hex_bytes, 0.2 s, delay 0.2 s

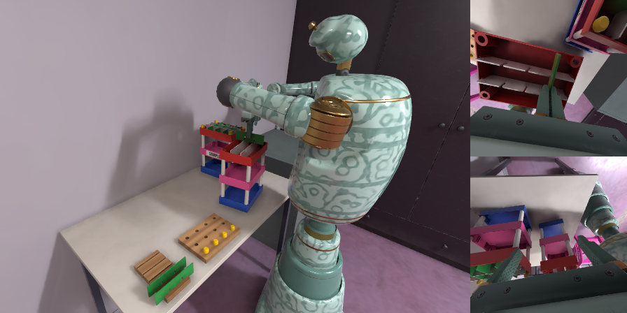R 189 375 1247, -22 87 -45, 90 0 -44, 110. L 82 359 1020, 0 100 0, 44 0 90, 2. Base. Camera 679, 2 42 91, 100 -4 0

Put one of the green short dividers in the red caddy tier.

80080080080080080000080280183A800800800FFF800800800
